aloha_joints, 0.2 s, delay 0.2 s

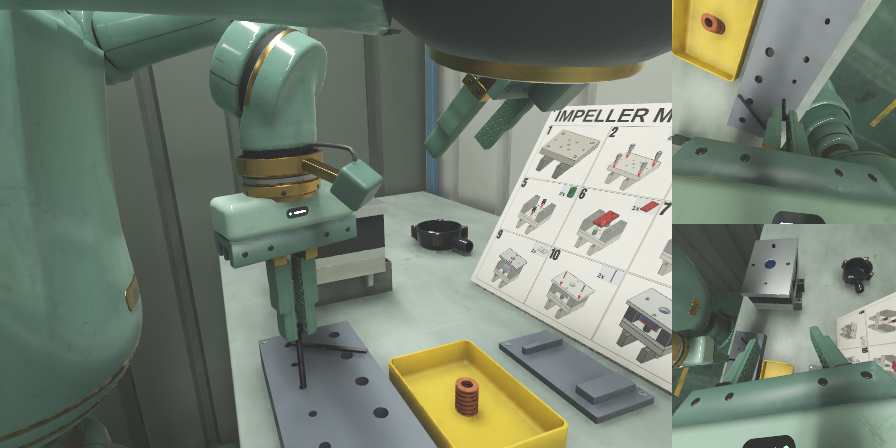R joints 85 40 -67 84 -92 101 84, 510 -117 248, -23 67 -71, 95 32 0, 70. L joints 110 -20 -112 90 124 -77 51, 315 -152 105, 0 0 -100, -97 -25 0, 8. Torso joints 305. Base. Camera 265 -479 287, 26 92 -27, 95 -29 -7
[1.917, -0.345, -1.950, 1.564, 2.156, -1.336, 0.887, 0.08, 1.491, 0.693, -1.175, 1.469, -1.604, 1.768, 1.464, 0.63, 0.305, 0.000, 0.000, 0.000]

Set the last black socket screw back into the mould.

[1.927, -0.341, -1.942, 1.570, 2.166, -1.342, 0.889, 0.00, 1.491, 0.693, -1.175, 1.470, -1.604, 1.768, 1.465, 0.63, 0.305, 0.000, 0.000, 0.000]
